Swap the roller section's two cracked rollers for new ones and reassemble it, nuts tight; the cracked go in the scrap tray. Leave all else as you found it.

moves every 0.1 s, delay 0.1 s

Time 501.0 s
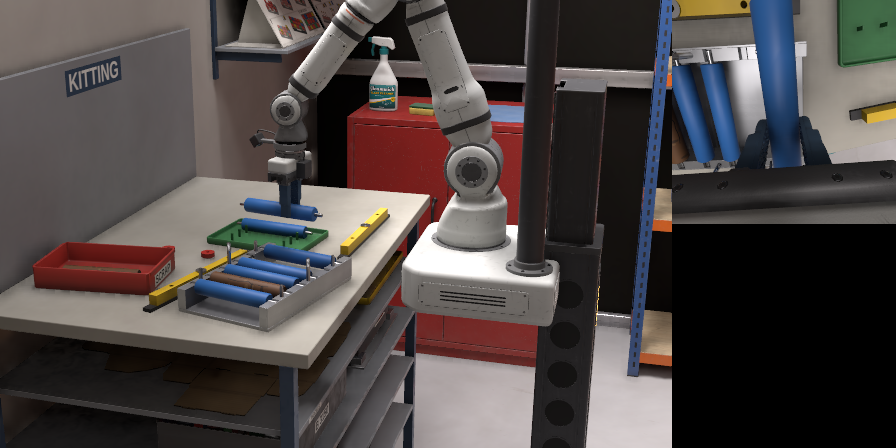C516 R474651773500600501548499588031e534524763

R509511461499502500500
R506521473
R503529486
R501532495
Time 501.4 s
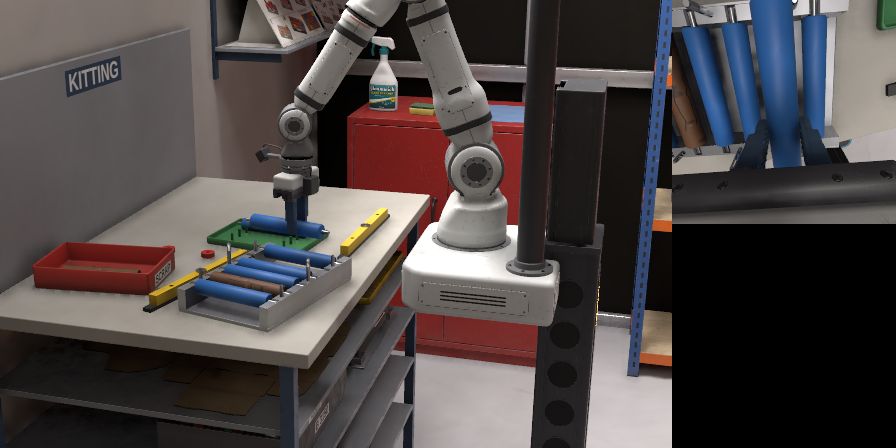C516 R478657759500600500550500587031e534523757

R500530500
R500525501
R500514500
hold
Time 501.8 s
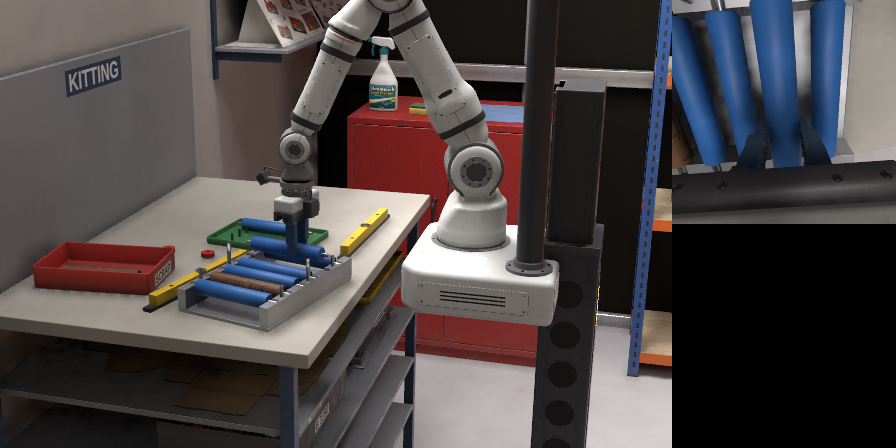C516 R478668759501600500550500587031e523528757

hold
hold
R500500500
R500501500
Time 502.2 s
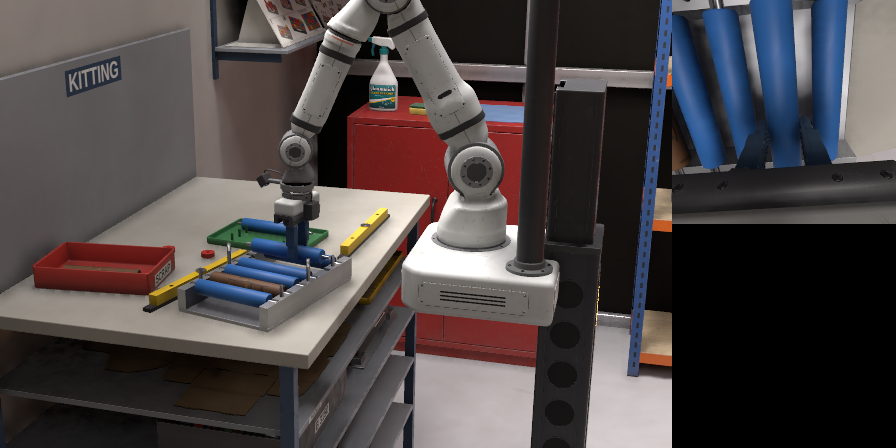C516 R478668758500600500550500587031e522529757

R499503500501500501500
R499505500
R499506500
R500506501
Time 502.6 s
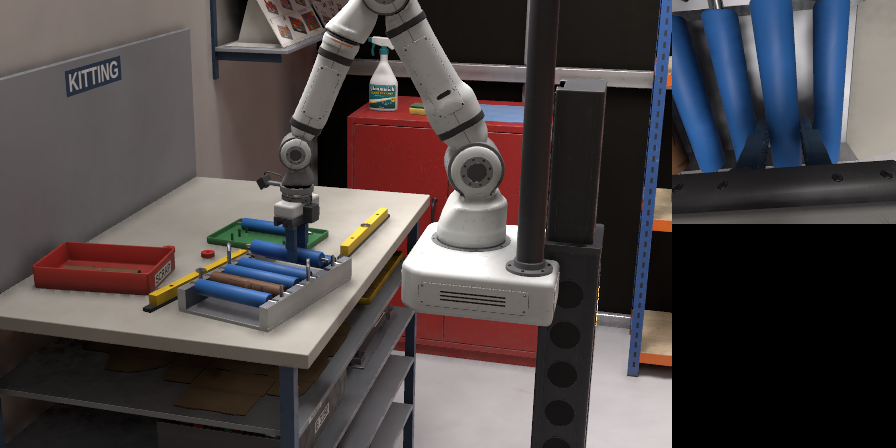C516 R477670758499600500550500587031e521529757

R500506501
R501505500
R500505500
R500505500
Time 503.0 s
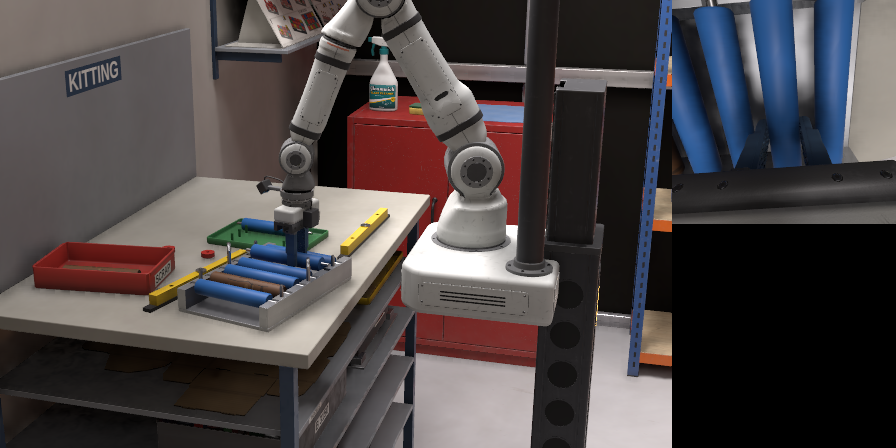C516 R478673759499600500550500587031e519530757

R500506500
R500506500
R500506500
R500505500
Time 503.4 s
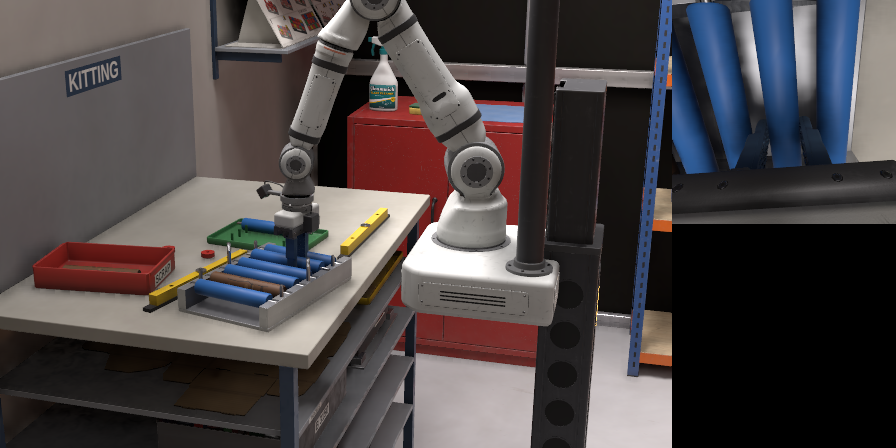C516 R477675759500600500550500587031e516532758

R501506500
R500499500
hold
hold
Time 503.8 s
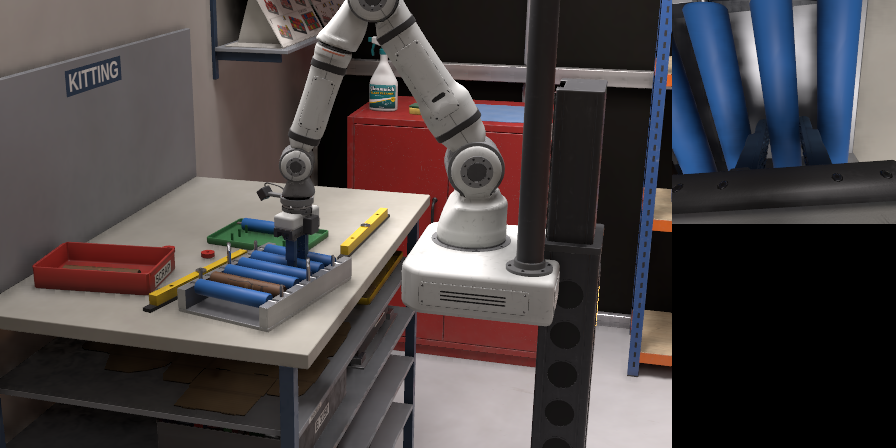C516 R477676759499600500550500587031e515533758

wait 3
R500500500500500500510
R501500500500500500507
hold
hold
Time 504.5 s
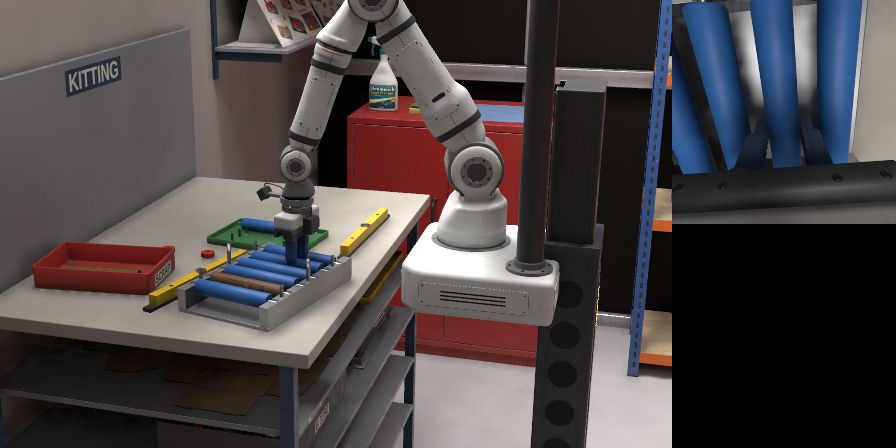C516 R477676759499600500550500587037e515533758

hold
R500493500
R500482500
R500468499
R500459499
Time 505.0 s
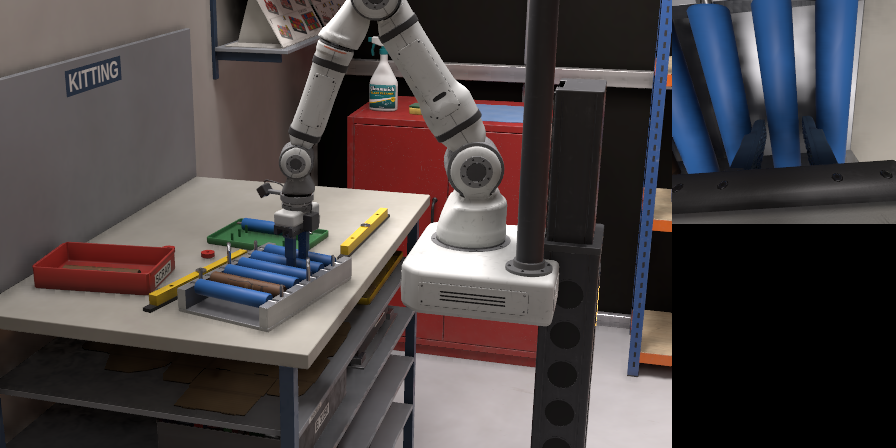C516 R477673759500600500550500587038e518531757

R496459493
R491466484
R483479470
R478491459
